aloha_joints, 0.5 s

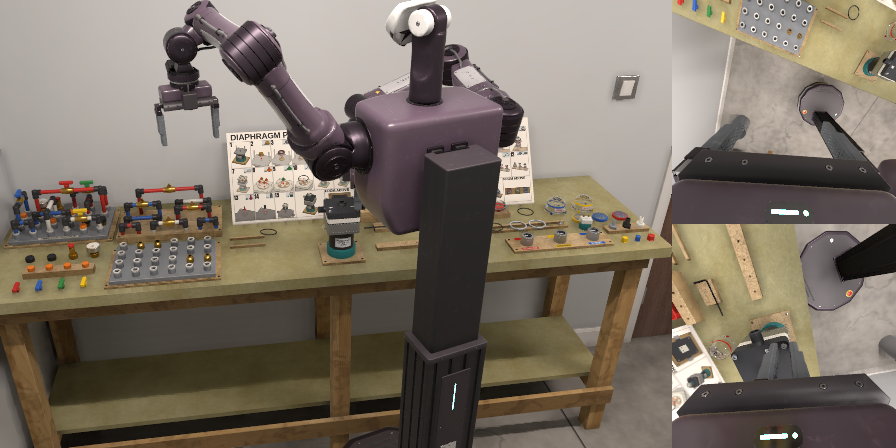R joints 103 13 -110 109 -70 6 120, 381 -4 191, 0 0 -100, -91 42 -1, 16. L joints 17 146 -11 107 -84 54 96, 314 467 496, 0 0 -100, 0 -100 0, 110. Torso joints 859. Base. Camera -1135 756 1064, 80 -36 -49, -41 -91 0
[0.292, 2.546, -0.191, 1.867, -1.468, 0.947, 1.668, 1.00, 1.794, 0.233, -1.913, 1.910, -1.229, 0.103, 2.088, 0.14, 0.859, 0.000, 0.000, 0.000]

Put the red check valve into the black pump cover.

[0.291, 2.548, -0.188, 1.868, -1.469, 0.948, 1.669, 1.00, 1.961, 0.472, -1.970, 2.092, -1.210, 0.190, 2.125, 0.17, 0.859, 0.000, 0.000, 0.000]
